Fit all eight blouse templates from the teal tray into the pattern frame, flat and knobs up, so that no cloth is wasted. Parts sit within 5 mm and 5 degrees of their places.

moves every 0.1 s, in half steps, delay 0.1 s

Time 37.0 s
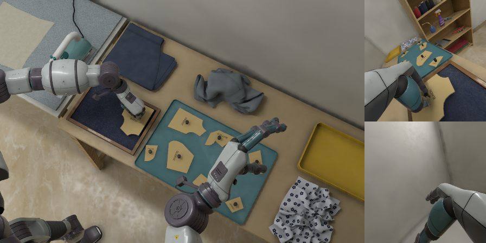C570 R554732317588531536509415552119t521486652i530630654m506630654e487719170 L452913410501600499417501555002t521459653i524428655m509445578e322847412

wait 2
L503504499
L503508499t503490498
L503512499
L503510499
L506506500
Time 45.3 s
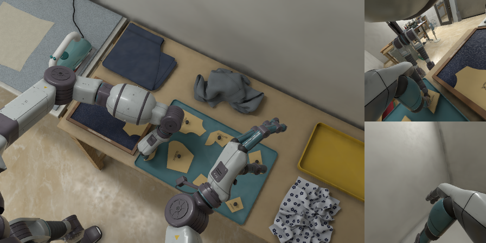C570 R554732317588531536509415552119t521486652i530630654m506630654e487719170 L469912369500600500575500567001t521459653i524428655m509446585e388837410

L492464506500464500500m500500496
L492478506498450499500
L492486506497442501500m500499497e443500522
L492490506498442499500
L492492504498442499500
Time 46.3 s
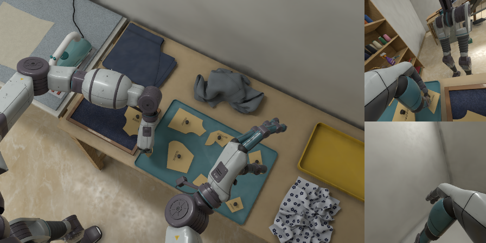C570 R554732317588531537509415552119t521486652i530630654m506630654e487719170 L465903372499600501493499600002t521459653i524428655m509445580e359837419

L489496507499442497500
L489496507499440497500
L488498505498440499500
L488500505499442497500
L490498505501442498500
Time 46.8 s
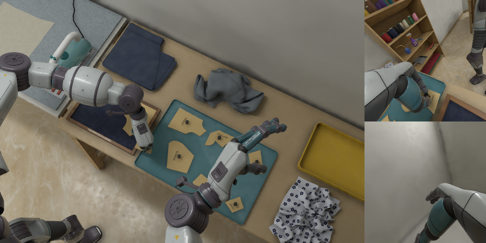C570 R554732317588531537509415552119t521486652i530630654m506630654e487719170 L463902373499600500444500583002t521459653i524428655m509445580e342834422

L488500505501442498500
L490500505501442498500
L488502505501442498500
L488500505501440498500
L490500505501440498500
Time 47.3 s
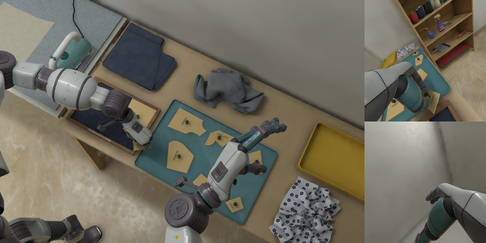C570 R554732317588531537509415552119t521486652i530630654m506630654e487719170 L460902374499600500411499545002t521459653i524428655m509445580e330833421

L491500503505442497500
L491500503511442499500
L491500503513442500500
L487500507513442498500
L480502511513446498500e493538475
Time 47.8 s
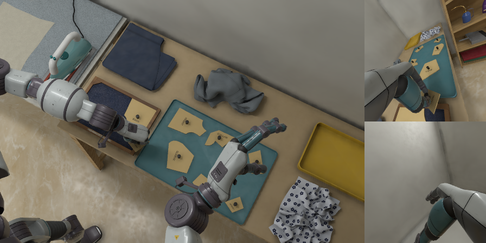C570 R554732317588531537509415552119t521486652i530630654m506630654e487719170 L457902376499600504400499495002t521459653i524428655m509445580e325842416

L471506514513454498500e489530480
L461518519515472500500e476512489
L456532522514490502500
L468532522
L482530509
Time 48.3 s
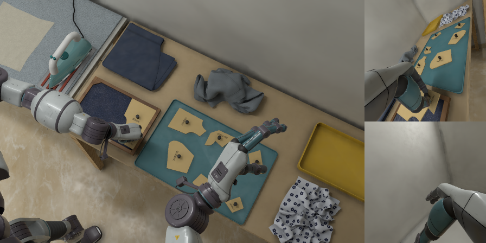C570 R554731317588531537509415551119t521486652i530630654m506630654e487719170 L449906381498599514405502468002t521459653i524428655m509445580e319844413

L493520502
hold
hold
hold
L503510503501498498500
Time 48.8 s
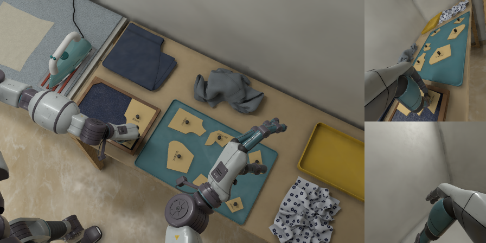C570 R554732317588531536509415552119t521486652i530630654m506630654e487719170 L447909381497599515405502469002t521459653i524428655m509445580e318844413

L505518504501496498500
L503516503
L501506503500498500500
hold
hold
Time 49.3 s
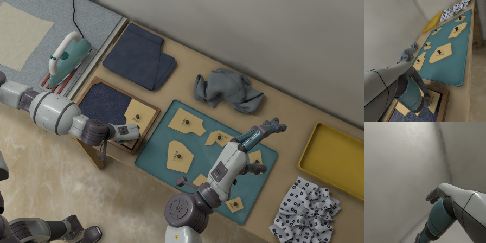C570 R554732317588531536509415552119t521486652i530630654m506630654e487719170 L448912382498599515406503467002t521459653i524428655m509445580e319846412

hold
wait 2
L501504498498500499500
L501508498497500497500
L500510500
L498510499
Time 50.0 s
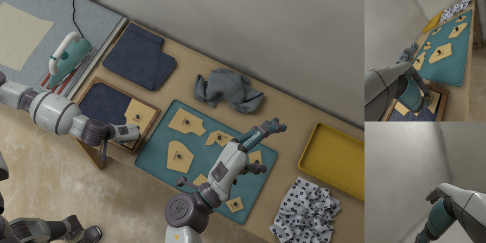C570 R554732317588531536509415552119t521486652i530630654m506630654e487719170 L448913382499599513406503467002t521459653i524428655m509445580e318846411

L502506494
L504504489497500501500
L502504492492500500500
L500504500487500500500
L498506506485500500500
